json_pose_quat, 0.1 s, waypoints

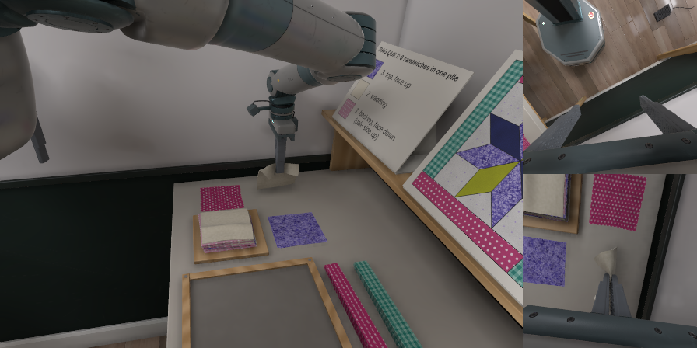R 685 -358 83, 0 0 -100, 95 33 0, 4. L 443 277 193, 0 0 -100, 0 100 0, 128. Base. Camera -222 -438 598, 85 13 -51, 15 -99 1
{"right": {"position": [0.685, -0.358, 0.083], "rotation": [0.002, 0.580, 0.814, 0.001], "gripper": 0.004}, "left": {"position": [0.443, 0.277, 0.193], "rotation": [0.001, 0.000, -1.000, 0.000], "gripper": 0.128}, "base": [0.000, 0.000, 0.000]}

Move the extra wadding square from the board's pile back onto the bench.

{"right": {"position": [0.666, -0.366, 0.068], "rotation": [0.005, 0.598, 0.801, 0.002], "gripper": 0.003}}
